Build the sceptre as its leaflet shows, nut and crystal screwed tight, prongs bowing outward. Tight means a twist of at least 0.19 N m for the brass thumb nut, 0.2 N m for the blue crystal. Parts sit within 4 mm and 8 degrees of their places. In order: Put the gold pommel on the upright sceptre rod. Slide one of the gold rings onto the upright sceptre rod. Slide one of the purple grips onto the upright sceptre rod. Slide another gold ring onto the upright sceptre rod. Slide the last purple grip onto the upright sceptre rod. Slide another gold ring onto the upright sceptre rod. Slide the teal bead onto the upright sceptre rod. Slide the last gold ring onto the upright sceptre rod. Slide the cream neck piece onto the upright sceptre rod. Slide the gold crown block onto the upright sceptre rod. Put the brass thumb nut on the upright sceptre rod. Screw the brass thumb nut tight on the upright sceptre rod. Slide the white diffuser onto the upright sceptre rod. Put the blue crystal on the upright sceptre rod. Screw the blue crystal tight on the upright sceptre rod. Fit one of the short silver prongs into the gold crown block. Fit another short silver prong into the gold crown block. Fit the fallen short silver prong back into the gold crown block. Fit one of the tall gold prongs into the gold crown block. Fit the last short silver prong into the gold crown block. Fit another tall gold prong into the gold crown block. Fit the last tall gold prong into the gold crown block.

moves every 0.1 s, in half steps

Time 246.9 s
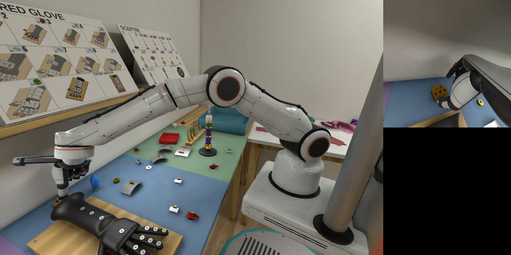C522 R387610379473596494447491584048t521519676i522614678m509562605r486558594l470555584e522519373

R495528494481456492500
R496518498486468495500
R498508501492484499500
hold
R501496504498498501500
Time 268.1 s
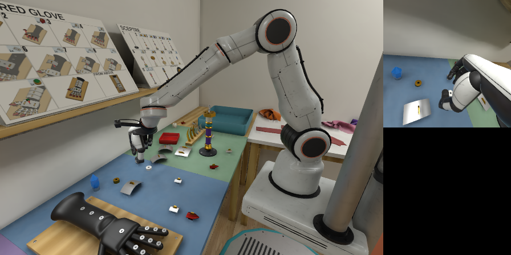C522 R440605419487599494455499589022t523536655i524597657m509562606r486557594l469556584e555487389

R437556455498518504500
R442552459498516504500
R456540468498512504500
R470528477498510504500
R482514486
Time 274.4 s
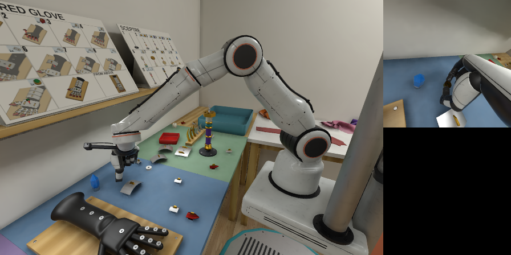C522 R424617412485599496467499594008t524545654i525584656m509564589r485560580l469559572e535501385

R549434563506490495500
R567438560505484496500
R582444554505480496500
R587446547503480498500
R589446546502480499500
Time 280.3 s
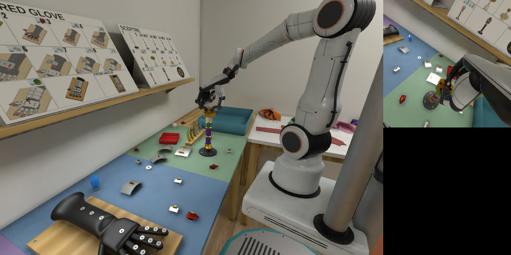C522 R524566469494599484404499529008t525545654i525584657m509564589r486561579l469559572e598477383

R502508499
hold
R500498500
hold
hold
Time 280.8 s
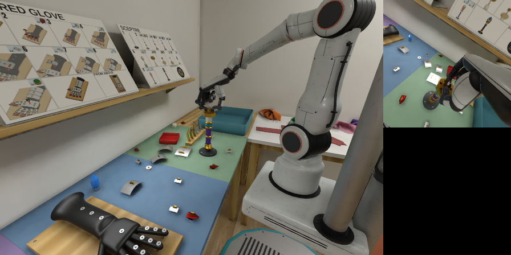C522 R524566469494599484404499529008t525544654i526584657m509564589r486561579l469559572e598477383

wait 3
Rt500504499i501497499
Rt500499500i500499500
Ri500501500
Rt500498500i499502500
Rt500498500i499502500
Rt500497500i500503500
Rt499496500i499507500m500499506r500498505l501498505
Rt499498500m500499508
Rt500501500m500500508r500498510l501497508
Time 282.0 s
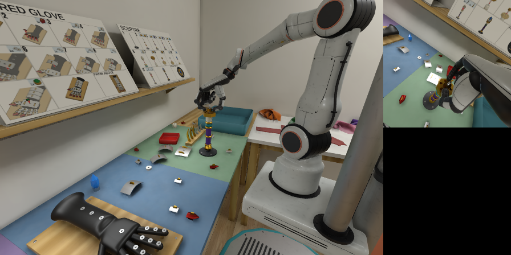C522 R524566469494599484404499529017t524539654i524592657m509563595r486559583l469558576e598477383

Rm500500508r500498507l500499505
R503500500494500505500m500499507r500500505l500500504
R506500501485500514500m500499506r500500503l501500502
R508500504479500516500r500500503l501500502
R505500504475500514500l501500502
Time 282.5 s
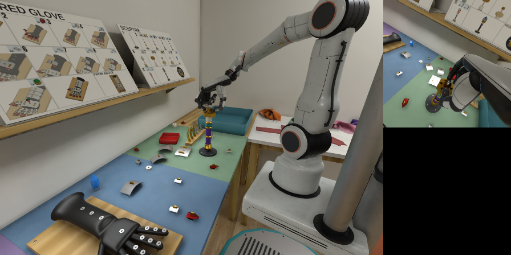C522 R524566469487596475404495529015t525541654i524593657m509562605r486558592l470556582e596477387

R500500497479500508500r500499502l500500502
R497500490l500499502
R502500479497500500500
R515500474
R525498496l501500500
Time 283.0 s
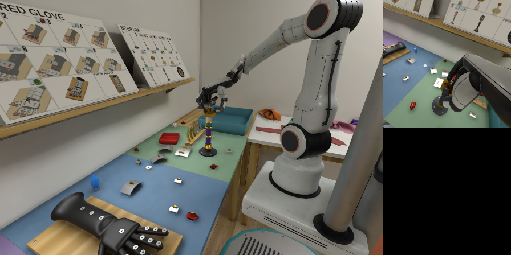C522 R525566465484593466405494530015t525541654i524593657m509562605r486557594l469555585e596477388

R526498538
R507502560i501497498
R476504548i501492497
R454500505
R459498455i500499500
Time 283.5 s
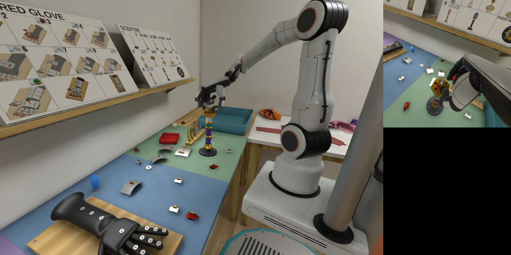C522 R522566473484592465405495529016t523539654i525592656m509562605r486557594l470555584e593477397

R491498437t501502500i500501500
R527500450
R546500495t502504499
R545502537m500498499
R512502556t500500501m500498500
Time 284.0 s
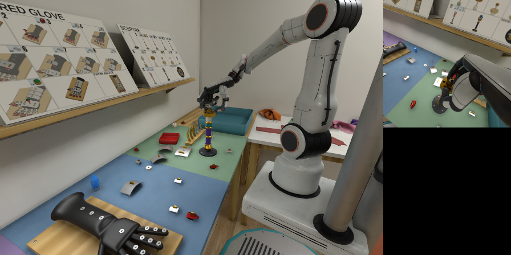C522 R527565468483593466405494530018t525541654i524598658m509562605r486557594l470555584e595477391

R475504546t499499500i500493498m500499500
R454502505
R459498455i500499500
R492498439t501502500
R529498451t505507500
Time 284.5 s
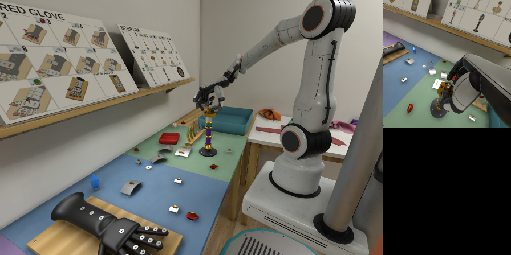C522 R521566466484593466405495529018t522537655i525592656m509561605r486557594l470555584e595477391

R546500495
R545502537t501501500m500498499
R512502556i500499500m500499499
R476504548t499499500i500493498
R455500503
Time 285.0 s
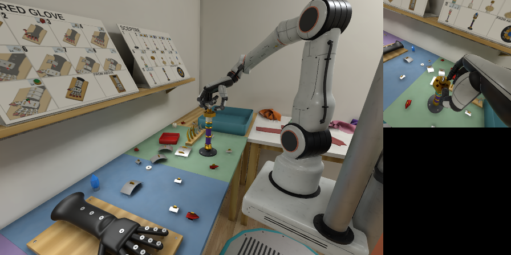C522 R525566474484592465405494529014t525541655i524593657m509561605r486557594l470555584e593477397

R459498455i500499500
R491498437
R527500450t504506499
R546500495
R545502537m500498499
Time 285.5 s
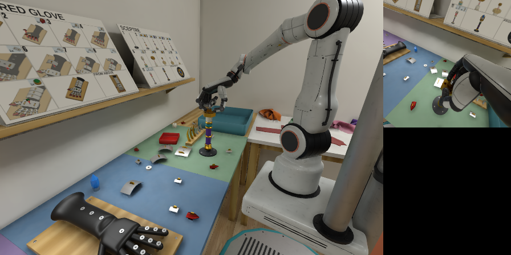C522 R526566466484593466405494530015t524541655i524593657m509562606r486557594l470555584e595477389

R512502556t500499500i500499499m500499500
R476504548t500499500
R454502505i500497498
R459498455i500499500m500501500
R492498439
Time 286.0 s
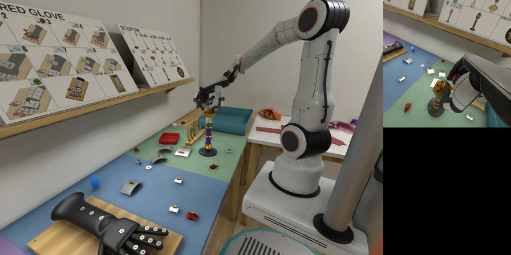C522 R521566470485593466404495529020t521535655i524592656m509561606r486557594l470555584e594477394

R529498451t504507499
R546500495
R543502538t500501500m500498499
R512502556m500498499
R476504548
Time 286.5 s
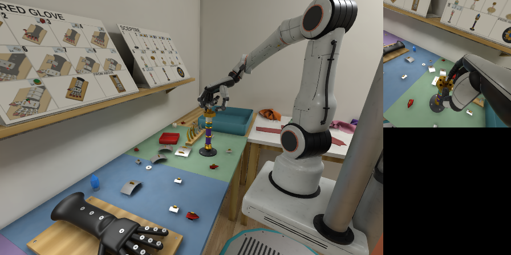C522 R527566471484593466405494529016t525541654i524595657m509562606r486557594l470555584e594477394

R460500523i500497499
R475498506
Ri500500499
Ri500501500m500501500
hold
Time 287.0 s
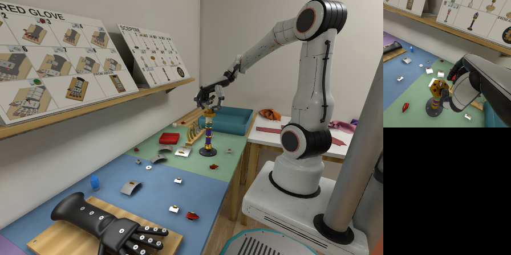C522 R522566474484593466405494529016t524539655i524592656m509561605r486557594l470555584e593478398

R494500482t501502499
R483500450t501503499
R494500435i500499500
R526498448t504507499
R546500495t503505500
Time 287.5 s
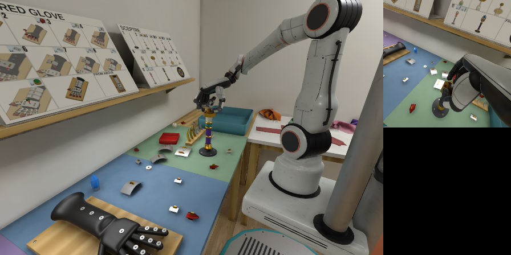C522 R523566465484593467405494530016t524541654i524593657m509565607r486557594l470555584e596477388

R545504537t500500501m500498499
R512502556m500498499
R475504546t499498500
R455500503i500497499
R461498454i500499500
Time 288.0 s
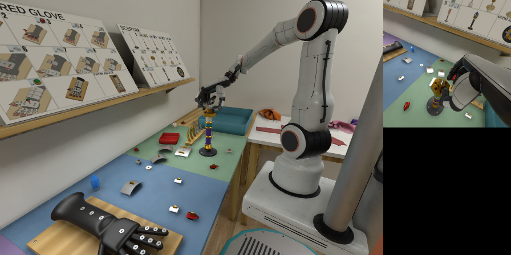C522 R523566473484592465405495529016t523539655i524592657m509562605r486557594l470555584e593477397

R491498437
R526500451t504506500
R546500495
R545502537t501501500m500498499
R513502555i500499499m500499499
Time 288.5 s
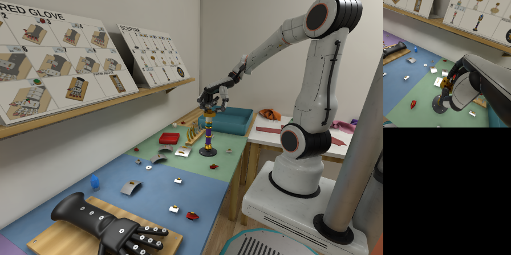C522 R527566468483593466405494530017t525542655i524598659m509562605r486557594l470555584e595477391

R476504548t500499499
R455500506t499499500i500496499
R459498455i500499500
R491498437m500500501
R526500448t504506500
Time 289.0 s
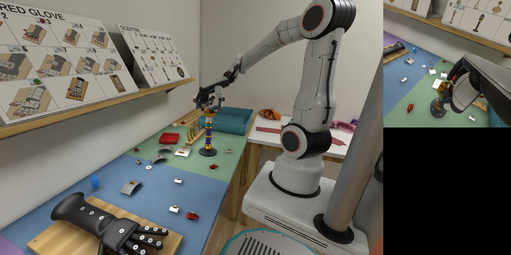C522 R521566466484593466405495529017t522538655i524592657m509561605r486557594l470555584e595477391

R546500495t503504499
R545504537t501501500m500498499
R513502555m500499499
R476504548
R454500505i500497499
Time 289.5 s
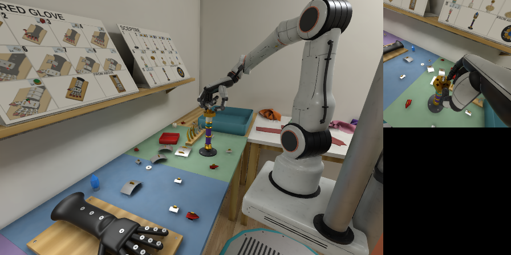C522 R525566473484592465405494530014t525541655i524593657m509562606r486557594l470555584e593477396

R459500455
R491498437
R525502449
R546500495t502504499i500500499
R545502537t500501500i500500499m500498499
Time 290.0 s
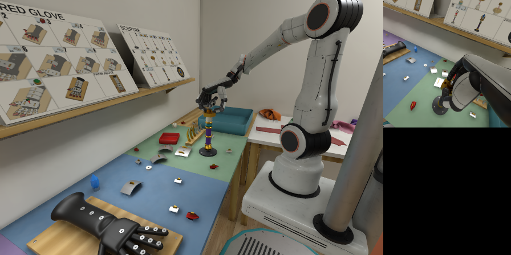C522 R526566466484593466405495530015t524541655i524593657m509563607r486557594l470555584e595477389

R513500555i500499500m500499499
R475504546t500499500i501493498
R454502505
R459500455i500499500
R491498437
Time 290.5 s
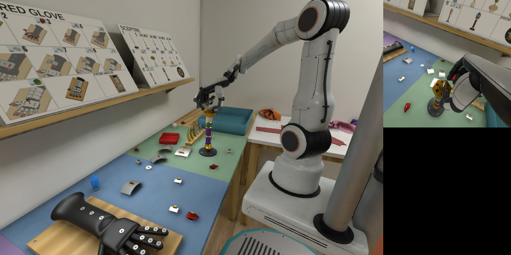C522 R522566470485593466404495529019t520536654i525592656m509562606r486557594l470555584e594477394

R526500448
R546500495t503504500
R545502537t501502500m500498499
R513502555t500501500m500499499
R475504546t499499500
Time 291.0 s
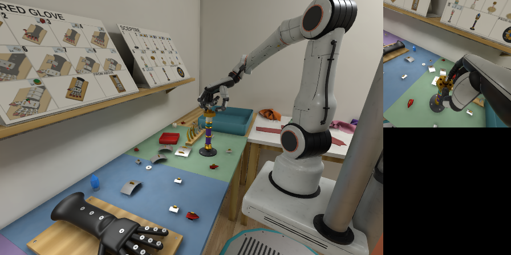C522 R527566471484593466405494529015t525542655i524595657m509562606r486557594l470555584e594477394

R454500505i500497499
R461498454
R493500438
R526502448t504505500i500500499
R546500495t502504500i500500499
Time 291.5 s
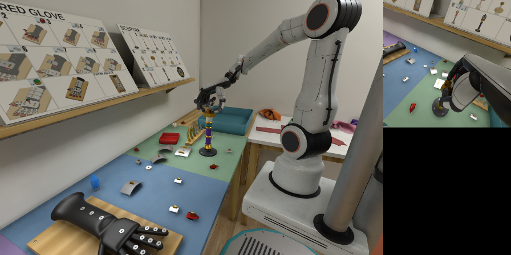C522 R523566465484593467405494530017t524540655i524592656m509565607r486557594l470555584e596477389

R545502537t501501500i500501500m500498499
R528502551i500499500m500499499
R518504534t500499500i501493499
Ri501493499
Ri500498499
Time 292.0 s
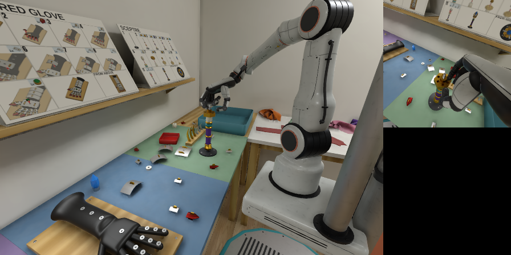C522 R530567472484593466405494530015t525541655i525593657m509562605r486557594l470555584e594477394

hold
R485498504
R458498511
R449500495
R461500457i500500501
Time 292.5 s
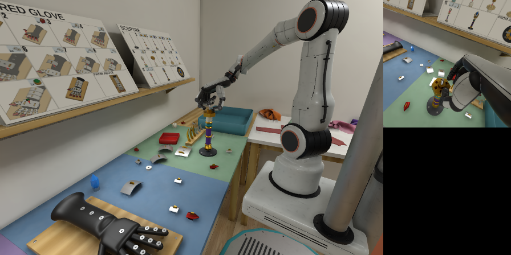C522 R523566473484593465405495529017t524539655i524592656m509562605r486557594l470555584e593477397

R492500439
R526502448t504505500
R547502493t502504500
R547502537m500498499
R513502555t499500500i500499499m500498499
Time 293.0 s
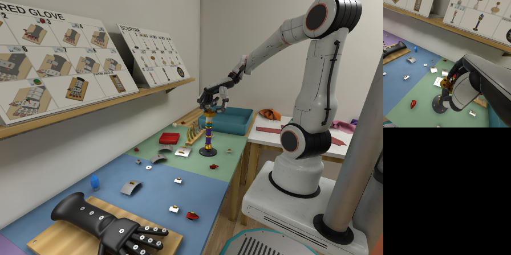C522 R527566468484593466405494529017t525542655i524599659m509562606r486557594l470555584e595477391

R476502548t499499500i500493497m500499500
R456500505t500499500
R461500454t500499500i500499500
R491500434
R526504448t505504500
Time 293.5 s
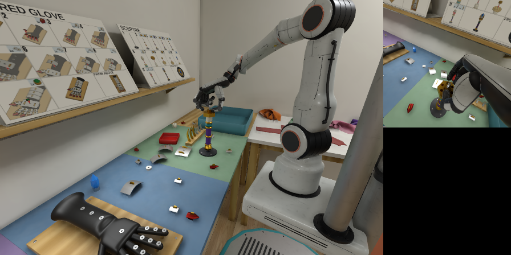C522 R522566466485593466404495529017t522538655i525593657m509561605r486557594l469555584e595477391

R546502495t504504500
R545504537t501501501m500498499
R513500555m500499499
R477502547t499500500
R456500505t499500499
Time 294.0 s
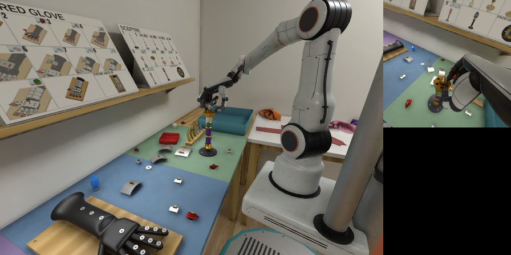C522 R526567473484592465405495529021t525535657i524593657m509561606r486557594l470555584e593477397

R458498457
R481500437t502514496
R513504448t506516495
R534504492t507518494
R535500537t505514495
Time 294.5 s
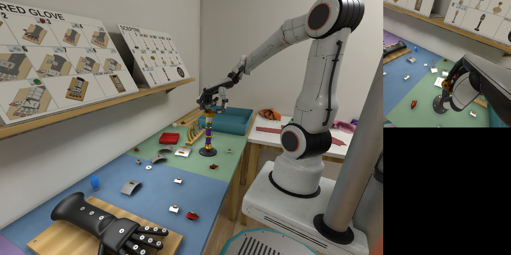C522 R526567465484592466405494529016t524540655i524595658m509562605r486557594l469555585e595477389

R509500558t503509496
R478502554t500498501i500493497
R458500507t498494503
R461498454t498493503i500499500
R489500436t501499502
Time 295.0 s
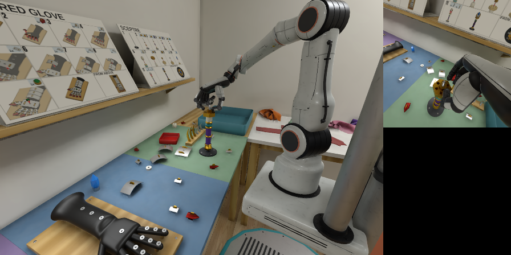C522 R522566471485593466404495529017t518538654i525592656m509561605r486557594l470555584e594477395

R524504445t508503501i500501500
R544502489
R543502535
R512502556t499500500
R475502551i500492497
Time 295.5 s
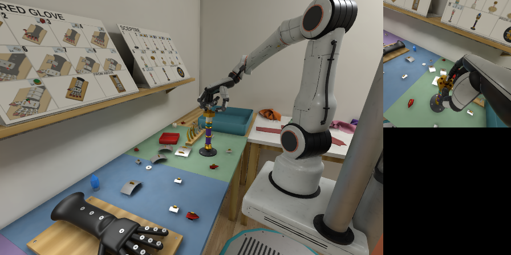C522 R527567471484593466405494529016t525541655i524595657m509562605r486557594l470555584e594477394

R455500506i500496499
R456498458i500499500
R475500446t502514496
R499504471501502502500t507517495
R510502500510502500500t508519494
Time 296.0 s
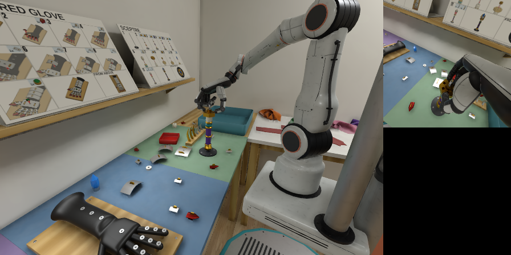C522 R524567467485593467404495529025t520531657i525592656m509561605r486557594l470555584e595477391

R507498510522500496500t507519494
R499496506530500493500t504519494
R495494504531500492500t500506497i500498499
R494496502531500492500t498507497i501491496m500500497r500501497l501500498
R493496500533500491500t497511496i501486494m500499495r500500496l502501496
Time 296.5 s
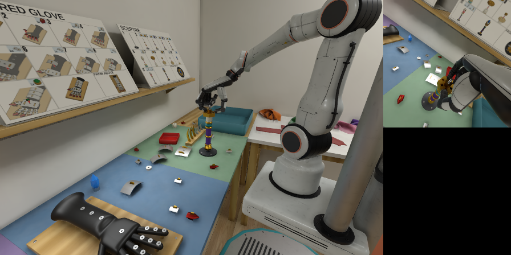C522 R525567469491599490404494528021t526534656i525591656m509561605r486557593l469556584e599477379

R496496501525500494500t498511497i501489496r500500496
R498496501513500498500t499509498i501493498m500500495r500500496l501501496
Rt499508498i499504501m500500503r499501503l501499503
Rt499509498m500502505
Rt499511497i499504500r500500503l500500502
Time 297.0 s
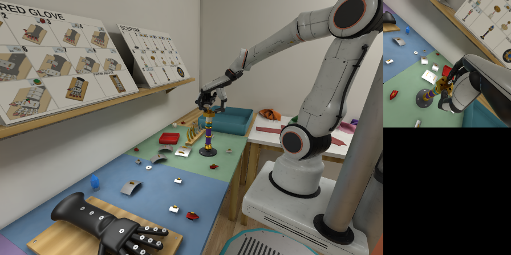C522 R525567469494600502404494527021t524534656i524592656m509561603r486557592l469555583e602478374

Rt500509497i501495499m500501502r500500501l501500501
R497500502t500514495i502488496m500500497r500501497l502501497
Rt501520492i503482493m500500495r500500496l502501496
Rt501522491i503482492m500500495
Rt502523491m500500496r499500496l501501497
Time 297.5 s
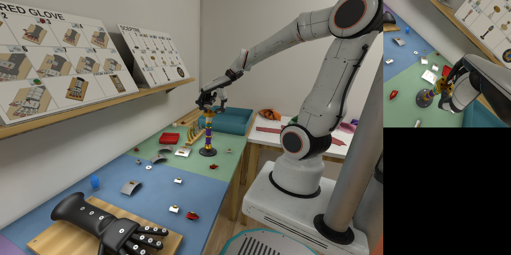C522 R525567469494600502404494527020t524535656i525590656m509562600r487557589l469557580e602478374

R498500504t502522492i503484493m500500496r499500496l501501497
Rm499500496r499500496l501501497
Rt502522491m499500496r500501496l501501497
Rm500500496r500501496l501501497
Rm500500496r500501496l501501497
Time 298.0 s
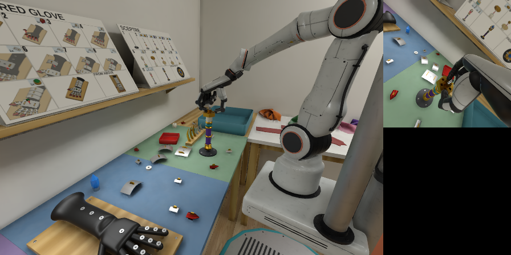C522 R525567469495600502404495527020t524535656i525589656m509563594r487557584l468558575e602478374

Rm500500496r499501497l501501497
R498500504501502502500m500501497r499502498
R498500504501518502500m500501498
R498500501500540500500r499502499
R498500501501550502500m500501499r499502499
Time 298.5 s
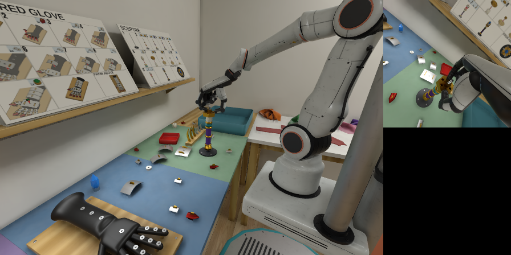C522 R525567469496600502408495540021t523534656i525589656m509564590r486559580l468559573e604479370

R500500503501548502500r500502499
R500500503501544502500t505523491r500502499
R500500503501542502500l501500500
R498500501502540503500t508523491
R497500500504538502500
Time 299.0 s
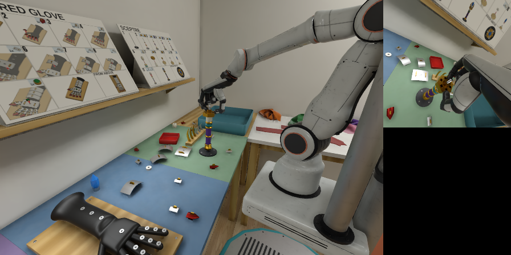C522 R526567469496600503431495572021t518534656i525589656m509564589r486561579l468559572e611481365

R497500500503538500500i502485493
R496500501503540500500
R497500502503538500500t510523491
R497500502503524500500l501500500
R497498502503510500500
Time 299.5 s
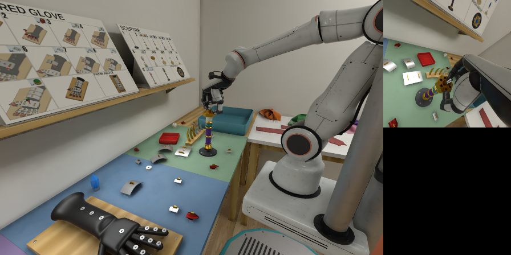C522 R526567469497600504454495589021t519534656i525589656m509564589r486561579l468559573e615481366

Rt511523492
hold
Ri502486494
R495500504t511523491
hold
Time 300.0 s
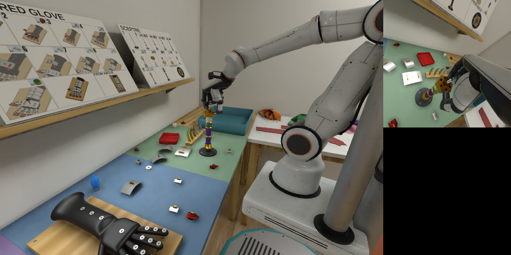C522 R526567469498600504455495589021t519534656i525589656m509564589r486561579l468559573e615481366

hold
Rt511524491
hold
Rt511524491
hold
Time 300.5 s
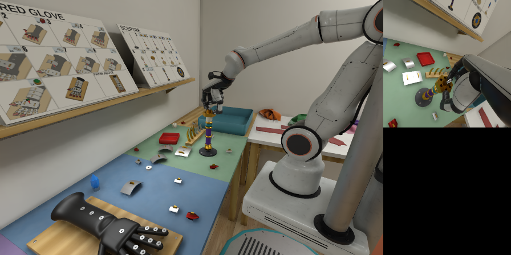C522 R526567469498600504455495589021t520534656i525589656m509564589r486561579l468559573e615481366

Rt512524491
hold
hold
hold
hold
hold
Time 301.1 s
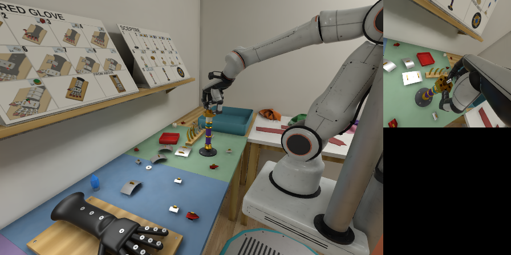C522 R526567469498600504455495589021t522534656i525589656m509564589r486561579l468559573e615481366

hold
R494500502501504502500
Rt510524491
hold
hold
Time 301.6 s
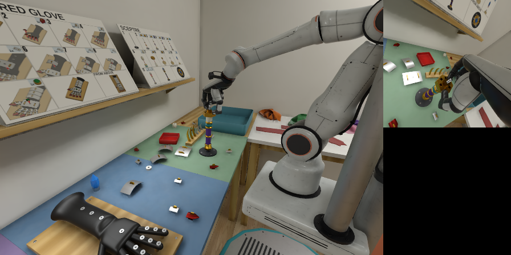C522 R526567469497600504455495589021t524534656i525589656m509564589r486561579l468559573e615481366

hold
hold
hold
hold
hold
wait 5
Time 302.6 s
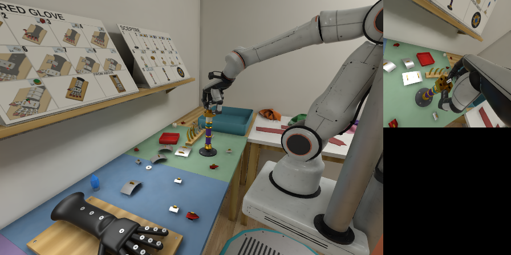C522 R526567469497600504455495589021t524534656i525589656m509564589r486561579l468559573e615481366

Ri502487495
hold
R498500501500500500500
hold
Ri502486494
Rt507523491
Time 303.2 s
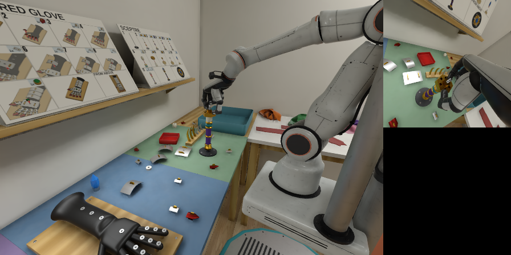C522 R527567469497600504454496589020t526535656i525589656m509564589r486561579l468559573e615481366

R500500500500500500500
hold
hold
hold
hold
R500500500500500500500t505523490
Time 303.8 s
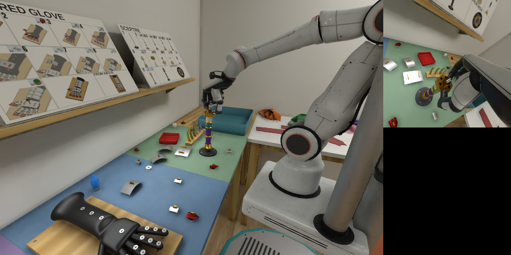C522 R527567469498600503453496588020t527536656i525590656m509564589r486561579l468559573e615482365

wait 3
Rt503515494i501490496
Rt500504499i500497499
Rt500499500i500501500
Rt500498500i500501500
Rt500497500i500502500
